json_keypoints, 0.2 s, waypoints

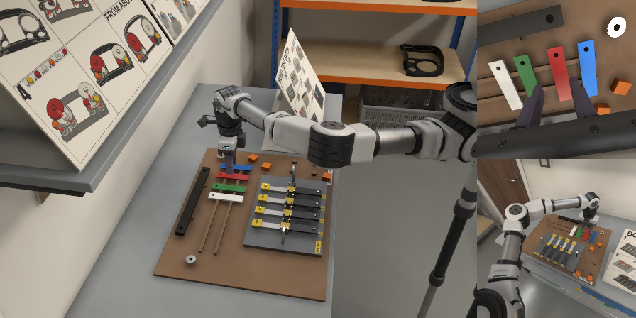R 827 -58 67, 0 0 -100, 1 -100 0, 38. Base. Camera 573 1006 915, 17 -78 -60, -98 -20 -2
{"arm": {"points": [827.2, -57.9, 187.5, 826.5, -29.2, 67.5, 826.8, -86.7, 67.5]}, "base": [0.0, 0.0, 0.000]}

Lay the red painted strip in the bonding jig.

{"arm": {"points": [848.0, -64.5, 176.5, 848.3, -35.6, 56.5, 848.7, -93.1, 56.5]}, "base": [-0.1, -0.1, 0.000]}
